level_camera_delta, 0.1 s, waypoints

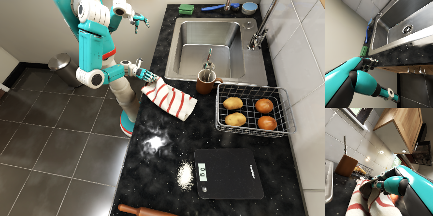R -89 564 476, 85 50 -19, 31 -75 -58, 0, tips 9 29 83, 15 33 83, 2 34 84, -9 28 81, -18 30 72. L -155 496 756, 0 100 0, -82 0 -58, 63, tips 10 8 81, 14 -69 82, 3 -70 83, -8 -70 80, -19 -69 68. Camera 625, -8 88 47, 100 9 0

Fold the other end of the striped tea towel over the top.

R494502496496497501501t502515494i498493497m500495498r500501500l500501500 L500500500500500500500
